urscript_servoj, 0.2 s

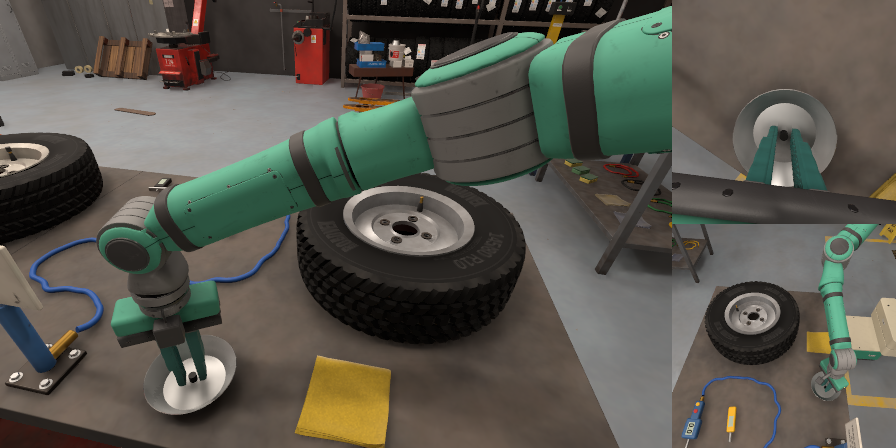R joints -43 69 -105 54 81 -66 -109, 301 652 22, 0 0 -100, 51 -86 0, 20. Camera 16 371 535, 82 15 -55, 19 -98 2
servoj([-0.7419, 1.2089, -1.8307, 0.9469, 1.4067, -1.1577, -1.9029])
rq_move(216)

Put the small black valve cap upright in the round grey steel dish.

servoj([-0.7429, 1.2074, -1.8307, 0.9446, 1.4064, -1.1562, -1.9041])
rq_move(198)
